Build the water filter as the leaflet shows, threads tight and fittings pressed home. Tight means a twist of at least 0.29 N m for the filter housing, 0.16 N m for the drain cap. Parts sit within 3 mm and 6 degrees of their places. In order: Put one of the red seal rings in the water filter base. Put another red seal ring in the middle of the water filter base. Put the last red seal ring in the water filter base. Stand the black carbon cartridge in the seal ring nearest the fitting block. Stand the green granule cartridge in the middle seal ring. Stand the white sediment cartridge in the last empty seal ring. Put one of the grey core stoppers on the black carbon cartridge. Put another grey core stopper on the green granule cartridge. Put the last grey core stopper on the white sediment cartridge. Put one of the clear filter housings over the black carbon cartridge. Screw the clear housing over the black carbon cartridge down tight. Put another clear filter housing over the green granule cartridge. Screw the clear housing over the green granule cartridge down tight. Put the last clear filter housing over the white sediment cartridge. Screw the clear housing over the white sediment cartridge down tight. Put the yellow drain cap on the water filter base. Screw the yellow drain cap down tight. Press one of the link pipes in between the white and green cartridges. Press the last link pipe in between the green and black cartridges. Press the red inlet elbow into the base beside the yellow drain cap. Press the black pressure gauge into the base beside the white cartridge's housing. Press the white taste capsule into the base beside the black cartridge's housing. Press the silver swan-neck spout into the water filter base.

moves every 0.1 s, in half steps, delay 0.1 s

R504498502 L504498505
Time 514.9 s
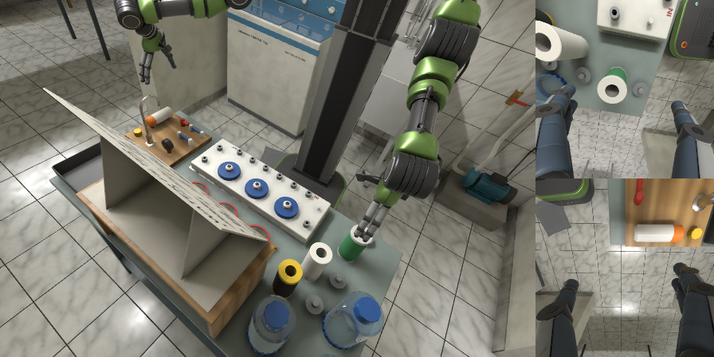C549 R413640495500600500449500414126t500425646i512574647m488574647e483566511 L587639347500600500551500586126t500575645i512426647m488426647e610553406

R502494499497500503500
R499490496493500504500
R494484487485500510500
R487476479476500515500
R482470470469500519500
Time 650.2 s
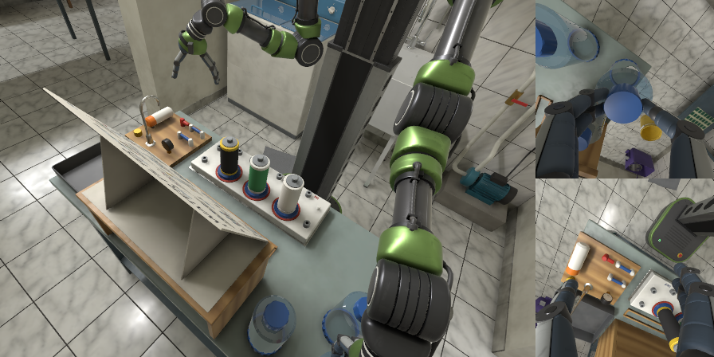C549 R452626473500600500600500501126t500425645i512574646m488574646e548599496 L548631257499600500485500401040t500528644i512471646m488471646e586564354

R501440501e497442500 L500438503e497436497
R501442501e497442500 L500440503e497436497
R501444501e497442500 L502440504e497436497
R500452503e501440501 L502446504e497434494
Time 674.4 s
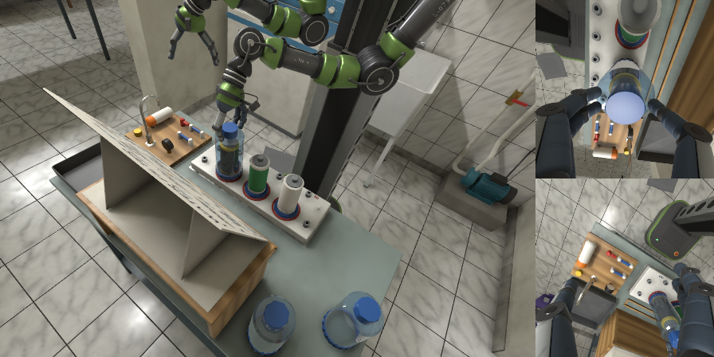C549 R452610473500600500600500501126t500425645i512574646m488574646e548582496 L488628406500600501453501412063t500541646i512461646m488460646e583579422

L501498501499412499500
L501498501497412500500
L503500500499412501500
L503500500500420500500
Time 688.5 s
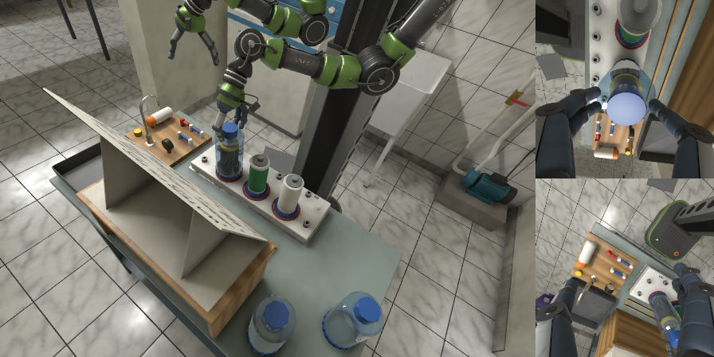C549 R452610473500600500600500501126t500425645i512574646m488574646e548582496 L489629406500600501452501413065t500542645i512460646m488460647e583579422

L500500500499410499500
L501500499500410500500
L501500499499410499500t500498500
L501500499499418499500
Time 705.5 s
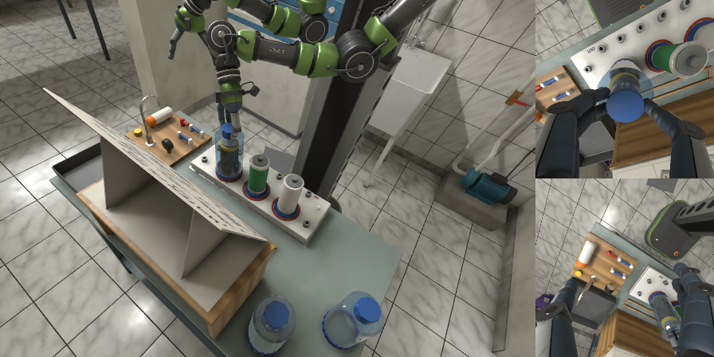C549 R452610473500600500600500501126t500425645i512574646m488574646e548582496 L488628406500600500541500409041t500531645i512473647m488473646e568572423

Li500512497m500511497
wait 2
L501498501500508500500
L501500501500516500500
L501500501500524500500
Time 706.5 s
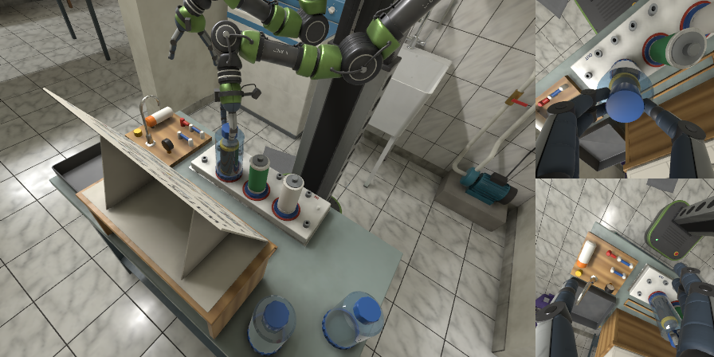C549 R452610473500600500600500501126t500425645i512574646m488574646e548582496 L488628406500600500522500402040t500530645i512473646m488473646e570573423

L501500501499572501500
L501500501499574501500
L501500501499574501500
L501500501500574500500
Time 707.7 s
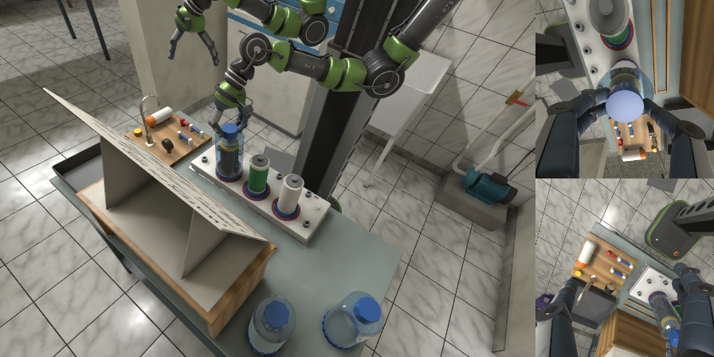C549 R452610473500600500600500501126t500425645i512574646m488574646e548582496 L488628406501600500418501442040t500530645i512473646m488473646e588580421

L501498501500550503500
hold
hold
L501498501500506500500
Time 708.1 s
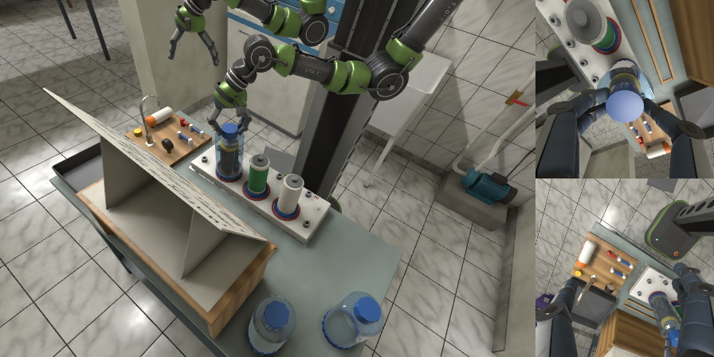C549 R452610473500600500600500501126t500425645i512574646m488574646e548582496 L488628406500600500406500465040t500530645i512473646m488473646e590581420

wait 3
Lt500489498i500509498m500508499
Lt500496499i500503499m500503499
Lt500501500i500499500m500499500
Lt500502500i500498500m500498500
Lt500503500i500497500m500497500
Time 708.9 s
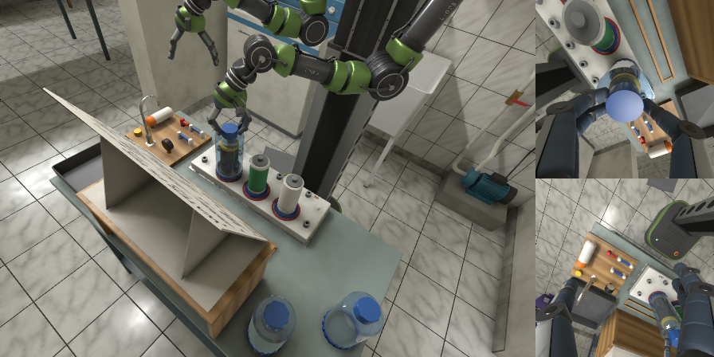C549 R452610473500600500600500501126t500425645i512574646m488574646e548582496 L488628406500600500406500466043t500532645i512471647m488471646e590581420

Lt500504500i500496500m500496500
Lt500508500i500490500m500491500
Lt500506500i500492500
Li500495500
hold
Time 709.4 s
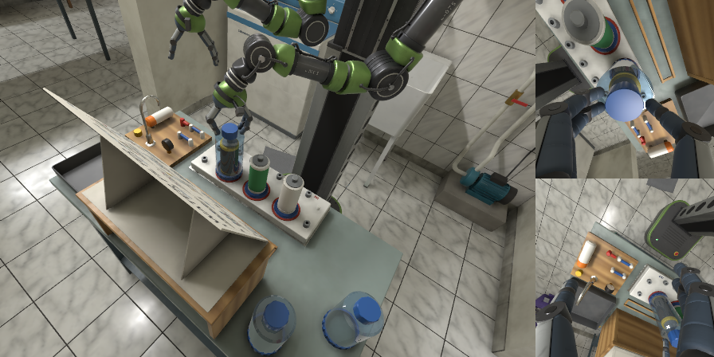C549 R452610473500600500600500501126t500425645i512574646m488574646e548582496 L488628406500600500406500467058t500538645i512463647m488464646e590581420

L503500500500498500500
L503500500500484500500
L503498500500466500500
L504498501500440500500
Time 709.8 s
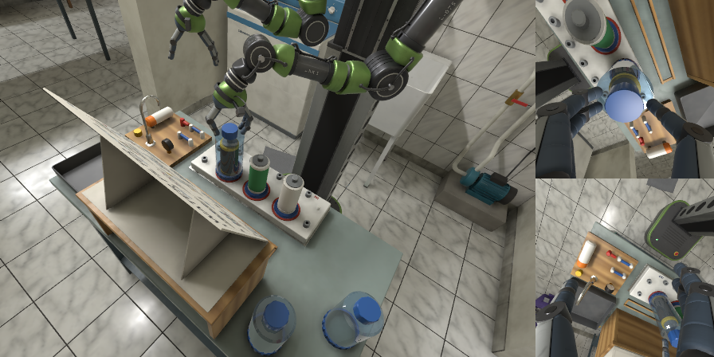C549 R452610473500600500600500501126t500425645i512574646m488574646e548582496 L488628406500600500407500463060t500539645i512462647m488462646e590581420

L504498501500418500500
L503498503499404501500
L501500501499398501500
L500498500499396501500
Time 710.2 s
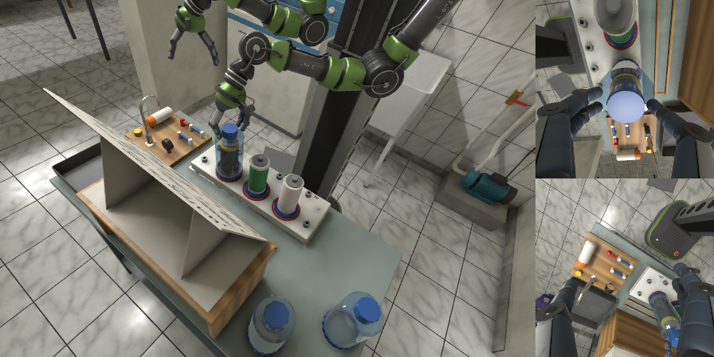C549 R452610473500600500600500501126t500425645i512574646m488574646e548582496 L489628406500600501431501428060t500539645i512462647m488462646e587580422

L501498499499394501500
L501498499499394501500
L503498500499392499500
L501498501499394499500
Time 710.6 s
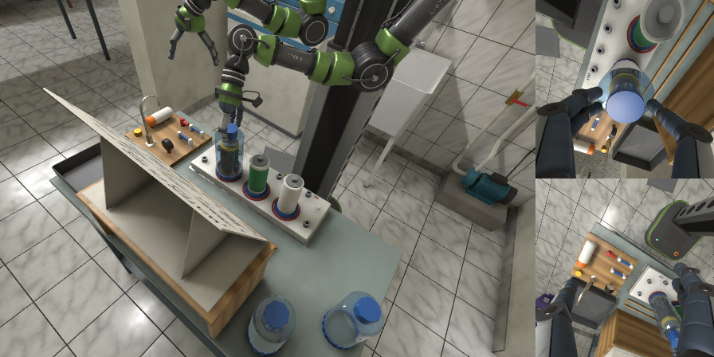C549 R452610473500600500600500501126t500425645i512574646m488574646e548582496 L488629406499600501481501402060t500539645i512462647m488462646e580578423

L501496501499396499500
L503496500499410499500
L501496499499426499500
L501498499500446500500
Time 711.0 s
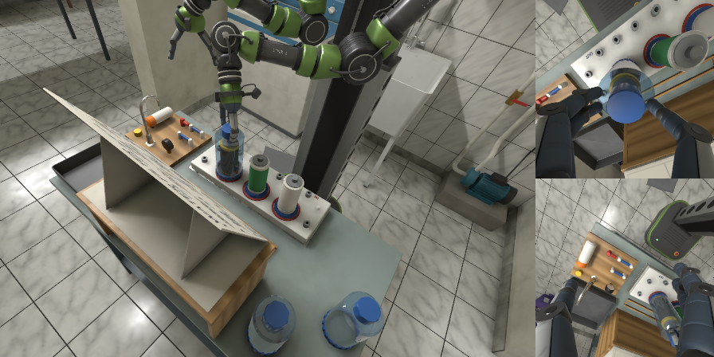C549 R452610473500600500600500501126t500425645i512574646m488574646e548582496 L488628406499600500534500406060t500539645i512462647m488462646e570573423

L503498500500462500500
L503498500500478500500
hold
hold
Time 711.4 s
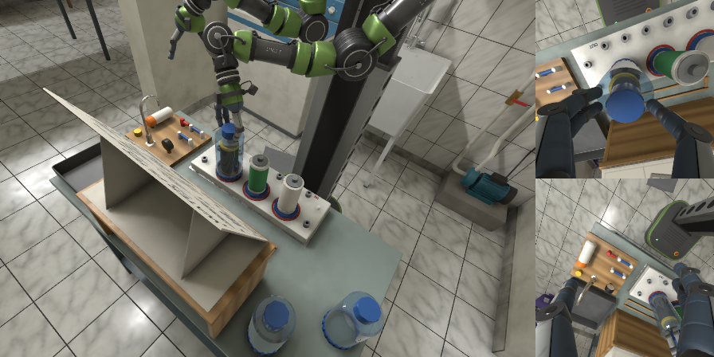C549 R452610473500600500600500501126t500425645i512574646m488574646e548582496 L488628406500600500553500415060t500539645i512462647m488462646e566571422

L503498500500498500500t500496501i500504500m500504501
Lt500495501i500505500m500505501
Li500505500m500505500
Lt500495500i500505500m500505500
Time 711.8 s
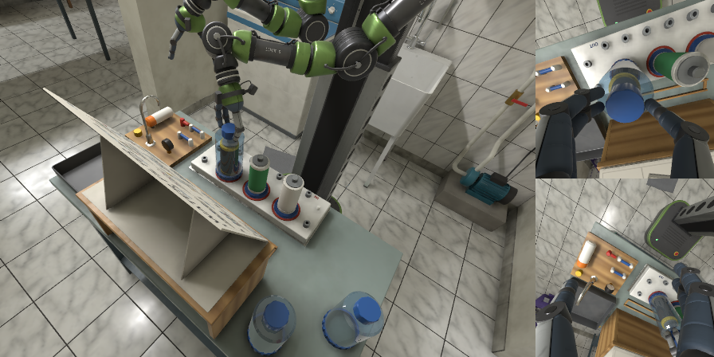C549 R452610473500600500600500501126t500425645i512574646m488574646e548582496 L488628406500600500554500416053t500535646i512465647m488465647e565570422

Lt500495500i500505500m500505500
Lt500495500i500505500m500505500
Lt500500499i500505500m500505500
Lt500501500i500505500m500505500
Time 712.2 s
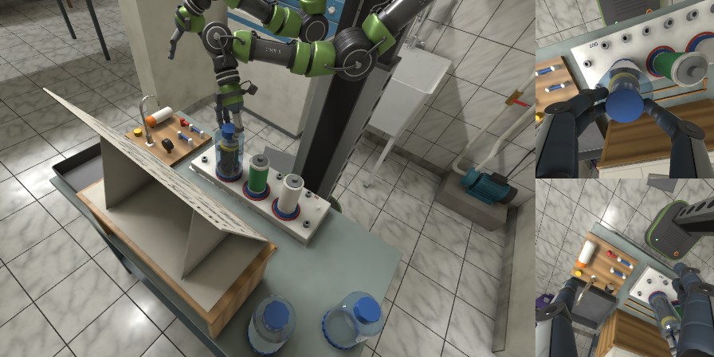C549 R452610473500600500600500501126t500425645i512574646m488574646e548582496 L488628406500600500554500416044t500532646i512470647m488471647e565570422

L501498501500502500500t500498500i500501500m500501500
L501500501500508500500t500491499i500504499m500504499
L503500500500516500500t500484496i500507498m500508498
L504500501500526500500t500482495i500511497m500511497
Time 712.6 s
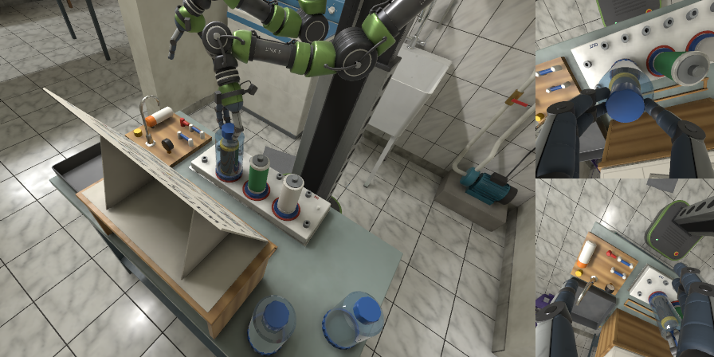C549 R452610473500600500600500501126t500425645i512574646m488574646e548582496 L488628406500600500552500415042t500532646i512472647m488473647e565570422

L503500503500536500500
L503500503500550500500i500512497m500512497
L503498503500564500500
L503498503500574500500m500511497
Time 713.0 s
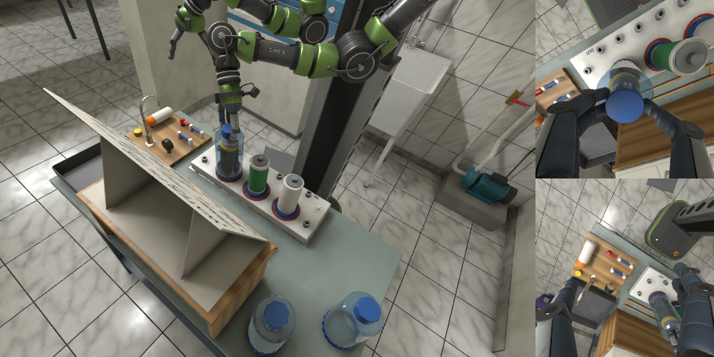C549 R452610473500600500600500501126t500425645i512574646m488574646e548582496 L488629406500600500534500406041t500530645i512472646m488473646e568572423

L503498503500580500500
L504498501499582501500
L504498501500584503500
L504498501500584503500
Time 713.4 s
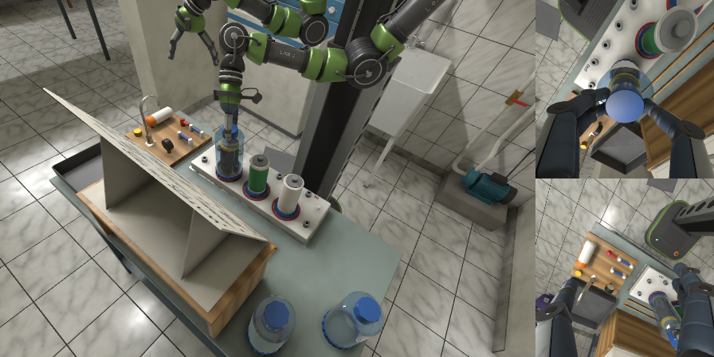C549 R452610473500600500600500501126t500425645i512574646m488574646e548582496 L488629406500600500492500400040t500530645i512472646m488473646e575575423

L504498501500584500500
L504498501499582501500
L504498501499582501500
L504498501500582503500
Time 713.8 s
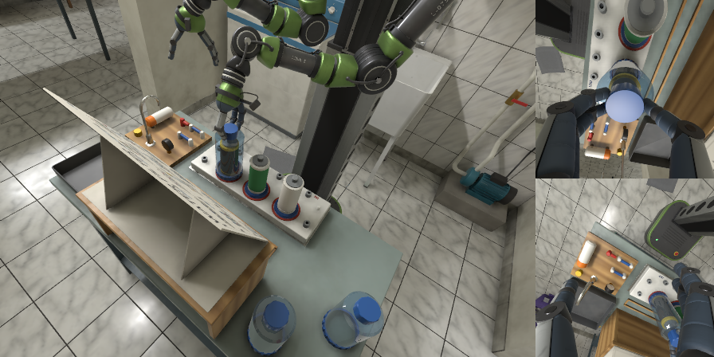C549 R452610473500600500600500501126t500425645i512574646m488574646e548582496 L488629406500600500450500413040t500530645i512472646m488473646e582579423

L504498501501584501500
L504498501501584501500
L503498500500580500500
L503498500499570501500
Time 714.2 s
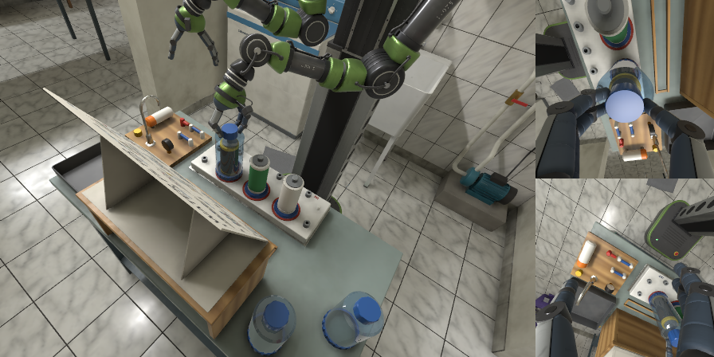C549 R452610473500600500600500501126t500425645i512574646m488574646e548582496 L488629406500600501417501444040t500530645i512472646m488473646e588581421

L503498500500556503500
L503496500500536503500
L503496500501520501500
hold
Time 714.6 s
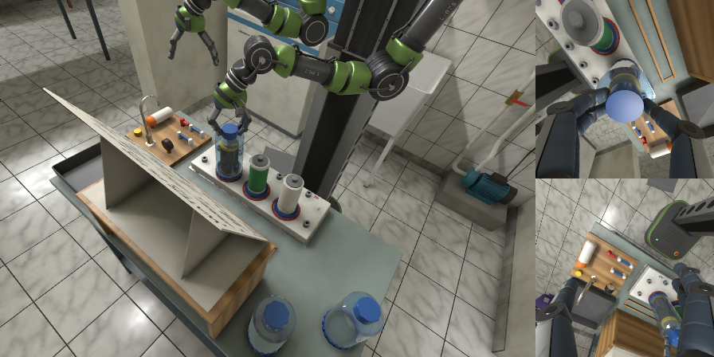C549 R452610473500600500600500501126t500425645i512574646m488574646e548582496 L488629406500600500405500469040t500530645i512472646m488473646e590581420

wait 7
L503494500
hold
hold
Lt500488497i500509498m500509498
Lt500496499i500503499m500503499
Lt500501500i500499500m500499500
Lt500502500i500498500m500498500
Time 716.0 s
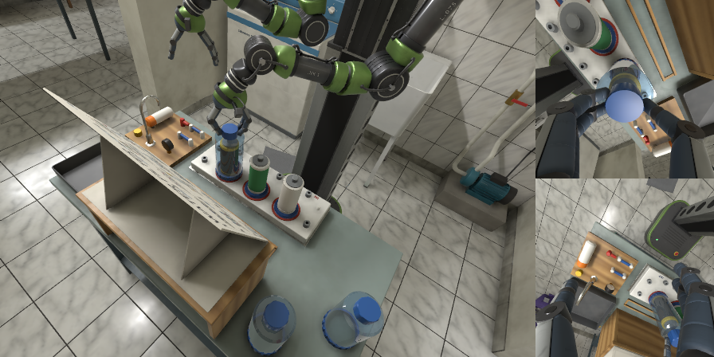C549 R452610473500600500600500501126t500425645i512574646m488574646e548582496 L488629406500600501404500472041t500531645i512472647m488473647e591581420

Lt500503500i500497500m500497500
L504498501t500504500i500496500m500496500
Lt500508500i500492500m500491500
Lt500506500
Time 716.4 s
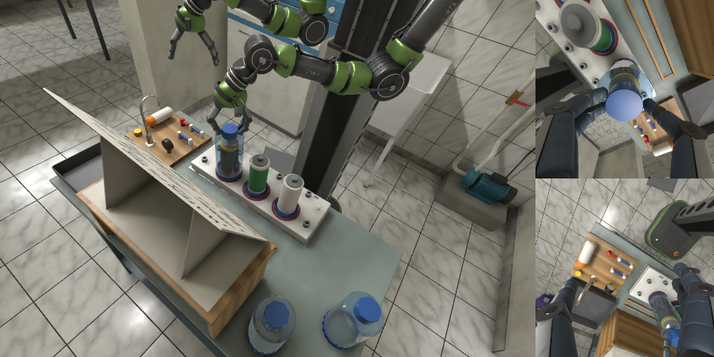C549 R452610473500600500600500501126t500425645i512574646m488574646e548582496 L488628406500600501404500472048t500534645i512468647m488469647e591581420

hold
hold
L503500500500498500500
L503500500500484500500
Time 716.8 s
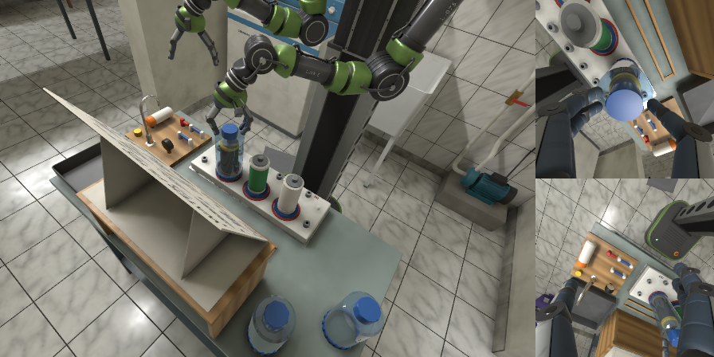C549 R452610473500600500600500501126t500425645i512574646m488574646e548582496 L488628406500600501404500472061t500540645i512462647m488462647e591581420

L503498500500464500500
L501498501500438500500
L501498501500416500500
L501498501499400501500
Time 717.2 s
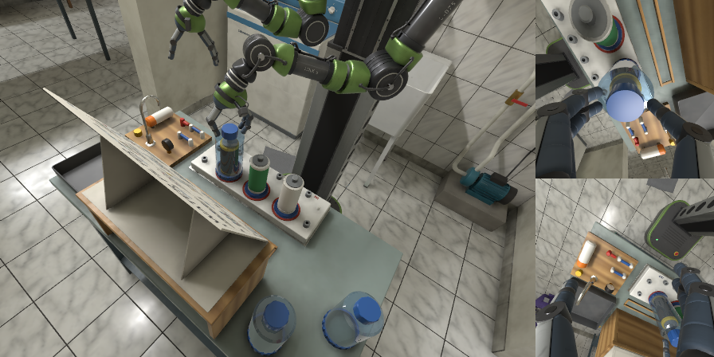C549 R452610473500600500600500501126t500425645i512574646m488574646e548582496 L488628406500600501412501453061t500540645i512462647m488462647e590581421

L501498501497394500500
L500498500497390500500
L500496500497390500500
L500498500499390501500
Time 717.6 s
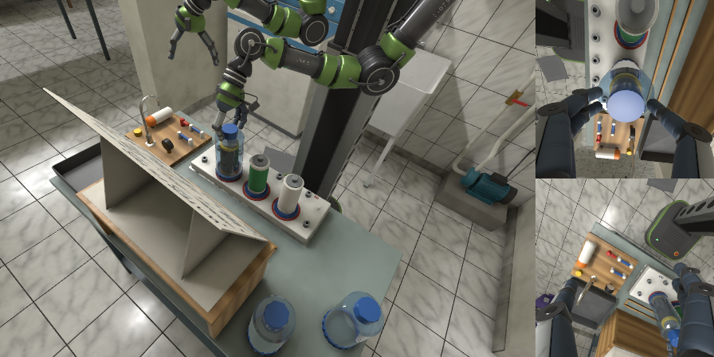C549 R452610473500600500600500501126t500425645i512574646m488574646e548582496 L488628406500600501451501413061t500540645i512462647m488462647e584579422

L503498500499390501500
L503498500500390500500
L501496499499394499500
L501496499499408499500
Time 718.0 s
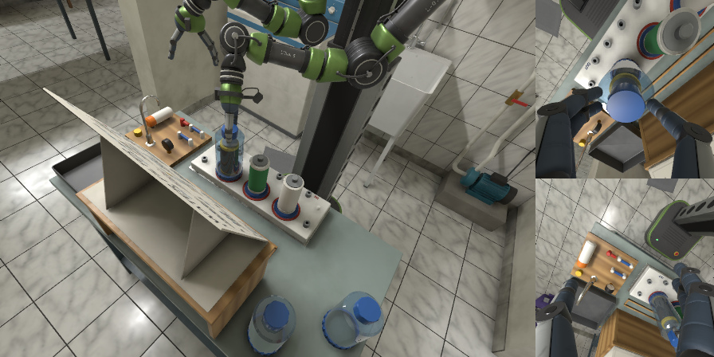C549 R452610473500600500600500501126t500425645i512574646m488574646e548582496 L488628406499600501509501400061t500540645i512462647m488462647e575576423

L501496499499426499500
L503498500499444499500
L503498500500460500500
L503498500500476500500
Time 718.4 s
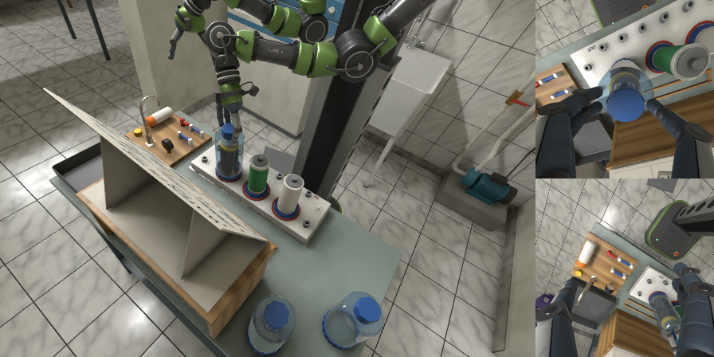C549 R452610473500600500600500501126t500425645i512574646m488574646e548582496 L488628406499600499547500412061t500540645i512462647m488462647e567571423

hold
hold
Lt500496500i500504500m500504500
Lt500495500i500505500m500505500
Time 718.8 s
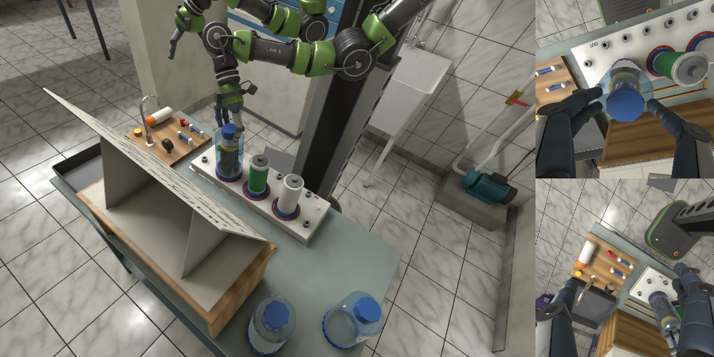C549 R452610473500600500600500501126t500425645i512574646m488574646e548582496 L488628406500600500554500416061t500539645i512462647m488462647e565570422

Lt500495500i500505500m500505500
Lt500495500i500505500m500505500
Lt500495500i500505500m500505500
Lt500495500i500505500m500505500
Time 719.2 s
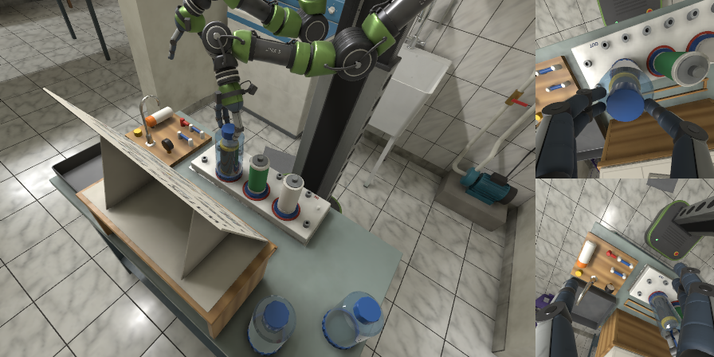C549 R452610473500600500600500501126t500425645i512574646m488574646e548582496 L488628406500600500554500416049t500533645i512468647m488467647e565570422

Lt500501500i500505500m500505500
Lt500501500i500506500m500505500
Li500501500m500505500
Lt500497499i500502499m500502499
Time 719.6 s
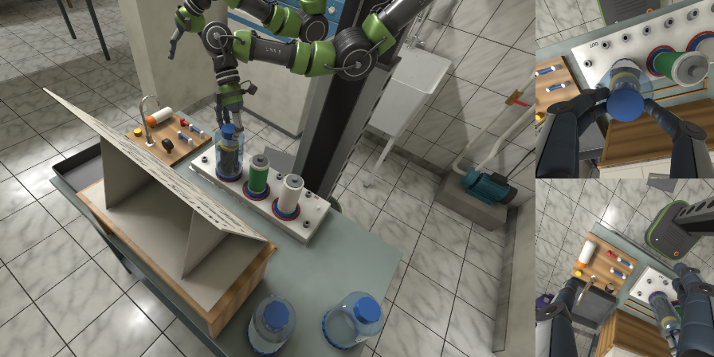C549 R452610473500600500600500501126t500425645i512574646m488574646e548582496 L488628406500600500554500416044t500533645i512472647m488472647e565570422

Lt500491498i500506498m500505498
Lt500485496i500511497m500509497
Lt500484496i500512497m500511497
L504498501500508500500i500512497m500512497
L503498503500516500500t500486497
L503498503500526500500i500513497
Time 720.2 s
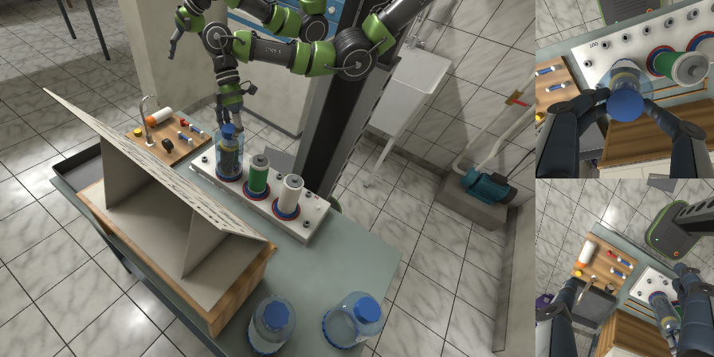C549 R452610473500600500600500501126t500425645i512574646m488574646e548582496 L488628406500600500553500415040t500530644i512473646m488473646e566570422

L503498503500536500500
L504500501500550500500
L504498501500564500500
L503498500500574500500
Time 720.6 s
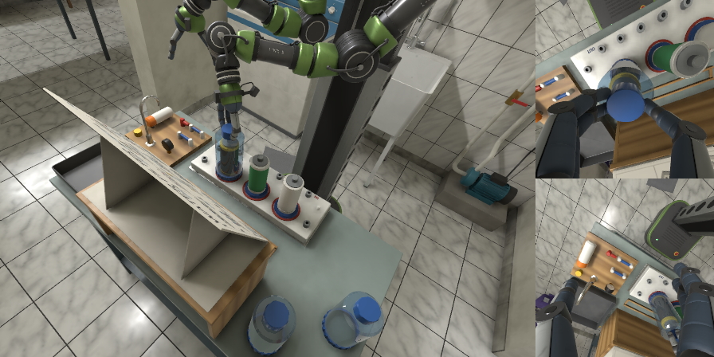C549 R452610473500600500600500501126t500425645i512574646m488574646e548582496 L488628406500600500538500407040t500531645i512474646m488474646e568572423

L503498500500580500500
L503498500499582501500
L503498500499582501500
L503498500499582501500
